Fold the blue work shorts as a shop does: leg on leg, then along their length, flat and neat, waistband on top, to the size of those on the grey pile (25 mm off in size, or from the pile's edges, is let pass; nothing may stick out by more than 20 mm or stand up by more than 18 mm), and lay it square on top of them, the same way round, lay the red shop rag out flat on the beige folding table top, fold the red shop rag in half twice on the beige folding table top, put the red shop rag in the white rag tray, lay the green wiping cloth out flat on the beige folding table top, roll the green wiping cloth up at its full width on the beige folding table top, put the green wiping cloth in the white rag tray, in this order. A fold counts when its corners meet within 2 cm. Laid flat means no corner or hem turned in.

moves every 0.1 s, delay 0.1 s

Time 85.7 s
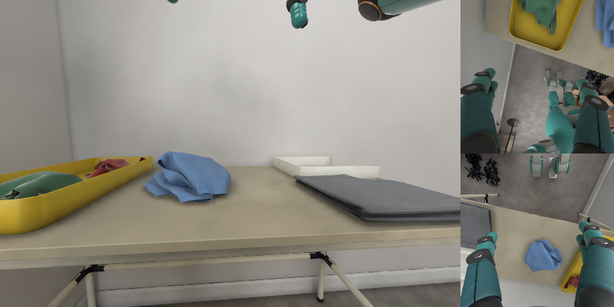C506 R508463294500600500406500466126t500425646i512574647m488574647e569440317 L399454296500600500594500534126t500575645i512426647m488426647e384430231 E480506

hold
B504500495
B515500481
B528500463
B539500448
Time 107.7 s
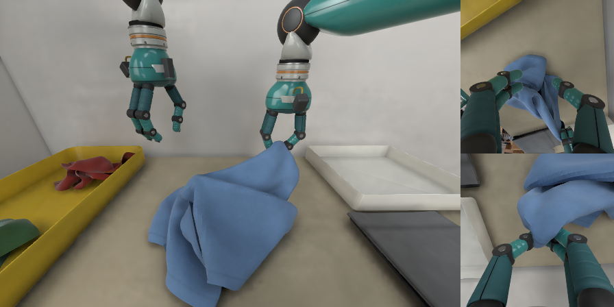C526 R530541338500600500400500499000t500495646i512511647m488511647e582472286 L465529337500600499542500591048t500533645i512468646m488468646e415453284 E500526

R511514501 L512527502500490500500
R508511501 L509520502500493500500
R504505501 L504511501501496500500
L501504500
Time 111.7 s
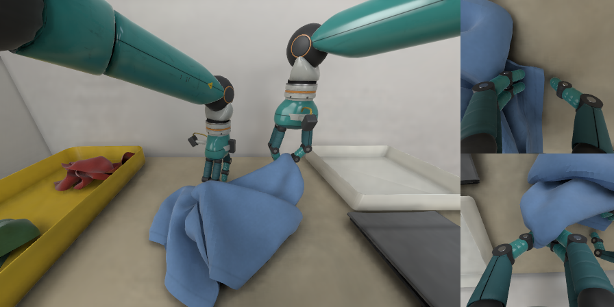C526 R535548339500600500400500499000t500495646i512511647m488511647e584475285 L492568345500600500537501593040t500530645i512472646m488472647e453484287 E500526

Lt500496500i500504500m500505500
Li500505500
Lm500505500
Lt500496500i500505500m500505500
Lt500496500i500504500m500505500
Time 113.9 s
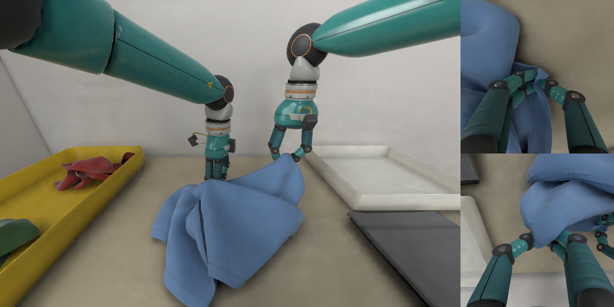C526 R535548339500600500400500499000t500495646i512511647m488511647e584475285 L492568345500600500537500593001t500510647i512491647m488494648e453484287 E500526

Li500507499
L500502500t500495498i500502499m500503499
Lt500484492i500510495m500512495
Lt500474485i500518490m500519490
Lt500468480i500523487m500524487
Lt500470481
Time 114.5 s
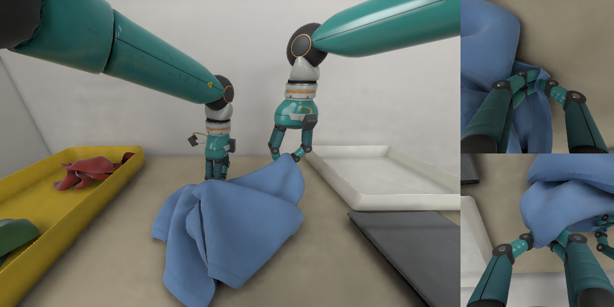C526 R535548339500600500400500499000t500495646i512511647m488511647e584475285 L492568345500600500537500593000t500509646i512495646m488496646e453484287 E500526

Lm500522488
hold
R500499500 L500500500
R500496500 L500493499500499500500
R500492501 L500484499500498500500
R500488501 L499474499500497500500
R501484500 L499468497500497500500
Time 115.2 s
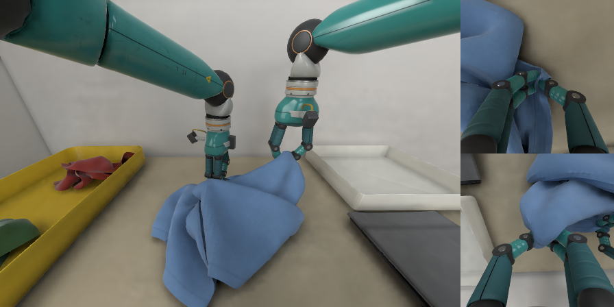C526 R535546339500600500400500500000t500495646i512511647m488511647e584474285 L492564345499600500535500593000t500509645i512495646m488496646e451481288 E500526

R501481500 L497465497500497500500
R500479500500500500500 L497463497500496499500
R499477499501500500500 L496463496501496499500
R498476499503500500500 L495463495502496500500
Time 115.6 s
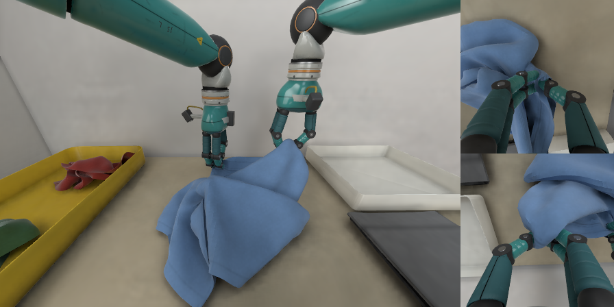C526 R535538339500600501400500499000t500495646i512511647m488511647e585470285 L492549344500600501531499595000t500508645i512495646m488496646e444470289 E500526

R497475498503500500500e504483498 L494464495502496500500
R497473497503500500500 L493464494502495500500
R496471497503500500500 L492464493503495499500
R495471497503500500500 L492463493503496499500
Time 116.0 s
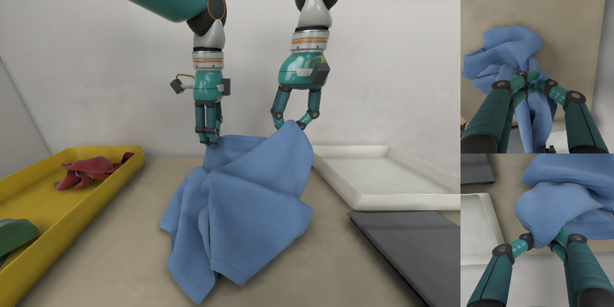C526 R534526338500600506400500499000t500495646i512511647m488511647e587463284 L489532342500600505524496597000t500508645i512495646m488496646e436458289 E500526

R493470497503500500500 L493464494503496500500
R493469497503500500500 L494464494503496500500
R492468497503500500500 L492465493503496500500
R492468497503500500500 L491464493503495500500
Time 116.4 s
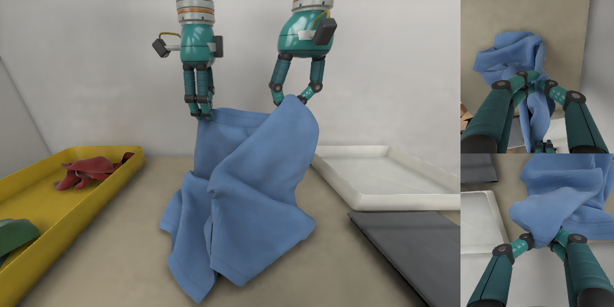C526 R531513337500599511400500499000t500495646i512511647m488511647e588457283 L486516339501599510518490598000t500508645i512495646m488496646e428447286 E500526

R492468496503500500500e497481497 L492463494503495500500
R494468495503500500500 L494463494503496500500
R495468496503500500500 L495463494503496499500
R495467496504500500500 L495463494504496499500e492478488
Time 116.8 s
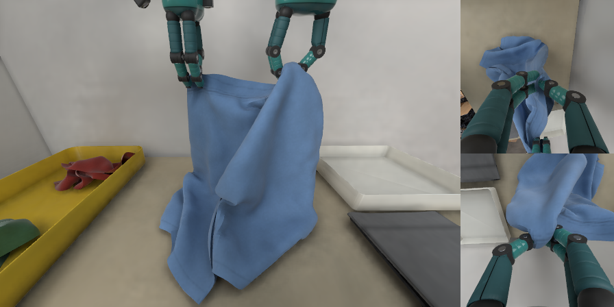C526 R528498336500599516400500499000t500495646i512511647m488511647e587449282 L482500336500599516511485598000t500508645i512495646m488496646e423437281 E500526

R494465497507500500500 L494463495507498500500
R494464496509500500500 L494463495509499500500
R494466496509500500500 L494463495509499499500
R494466496509500500500 L493463495509499499500
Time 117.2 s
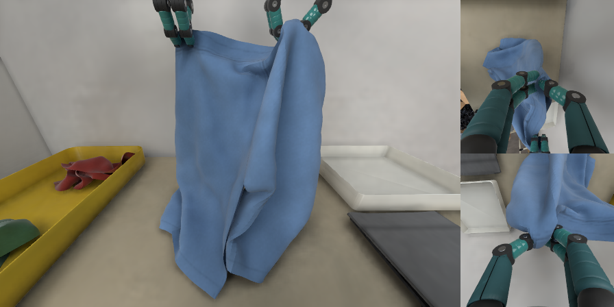C526 R525483334500597526400500499000t500495646i512511647m488511647e587442280 L480483334500597525507475596000t500508645i512495646m488496646e419428276 E500526

R495466496509500500500e500481492 L492463496509498500500
R495465496509500500500 L493462496509498500500
R495464496509500500500 L494462496509499500500
R494464496509500500500 L494463497509499500500
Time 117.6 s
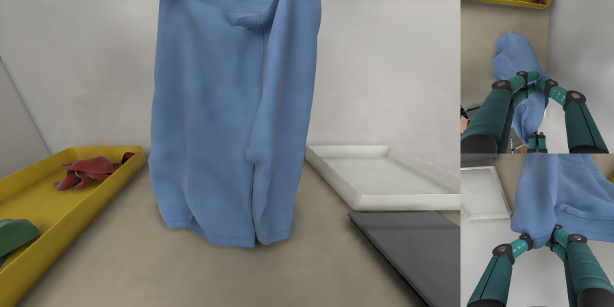C526 R523468333500592539400500499000t500495646i512511647m488511647e586434276 L477466332500592539504461592000t500508645i512496646m488496646e414421269 E500526

R494464496510500500500 L495463497509499499500
R495464496510500500500 L495463497510499499500e495485484
R495463496509500500500 L494463497510499500500
R494461496509500500500 L494462497509498500500
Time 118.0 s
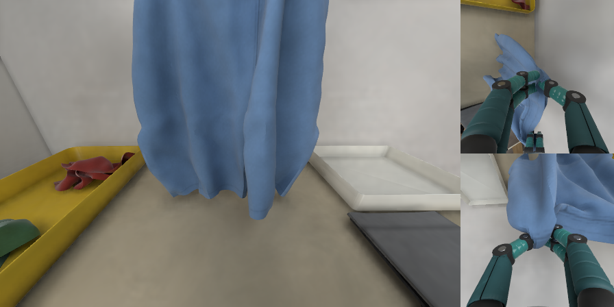C526 R520452332500585552400500499000t500495646i512511647m488511647e585427273 L474450331500586552503448586000t500508645i512496646m488496646e411415263 E500526

R495463497509500500500 L493465498509498499500
R495461497509500500500 L493465498509499499500
R495463497509500500500e494483490 L494467497509499500500
R495468497508500500500 L495470497508499500500
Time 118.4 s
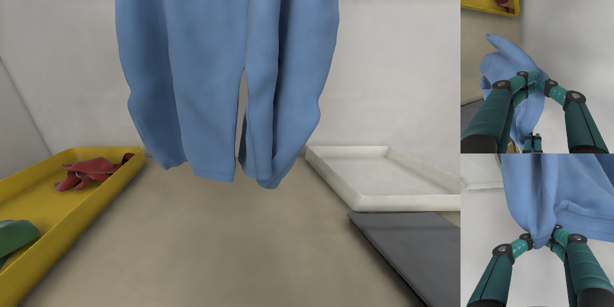C526 R518435330500577564400500499000t500495646i512511647m488511647e582421270 L471434330500578563501437578000t500508645i512496646m488497646e409411257 E500526

R497475498506500500500 L497477498506499500500
R498482499504500500500 L498484499504499500500
R499493500502500500500 L500493500502500500500
L500498500
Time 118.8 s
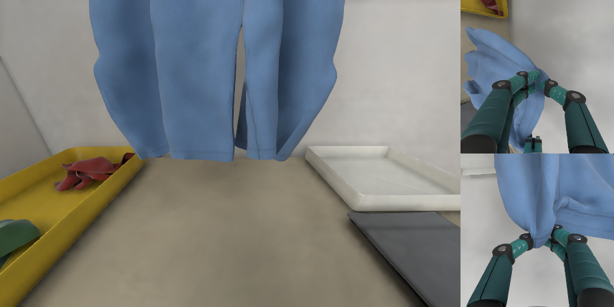C526 R517424330500571571400500499000t500495646i512511647m488511647e580415267 L470423330499572570499430572000t500508645i512496646m488497646e409408254 E500526

hold
hold
hold
E500495
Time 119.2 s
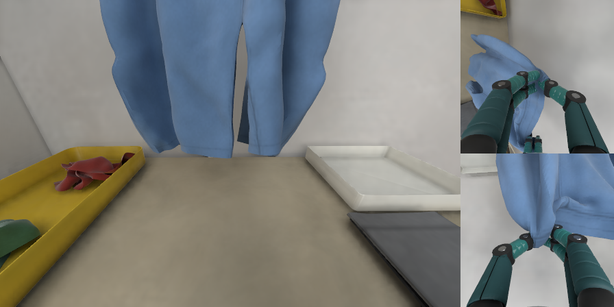C526 R516423330499570571400500499000t500495646i512511647m488511647e580415267 L470423330499571570500430571000t500508645i512496646m488497646e409408254 E500526

E500474
E500446
R500499500 E500423
E500419
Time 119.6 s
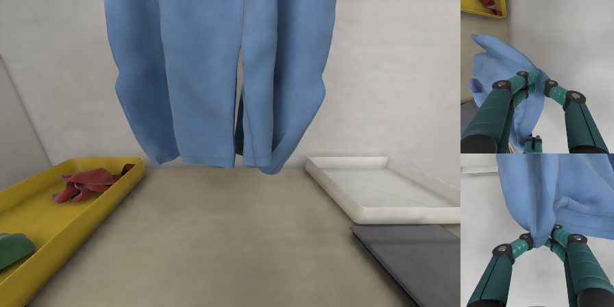C523 R515424331499570571400500499000t500495646i512511647m488511647e578416268 L468423331499571570500430571000t500508645i512496646m488497646e407408255 E500520

E500438
hold
hold
hold
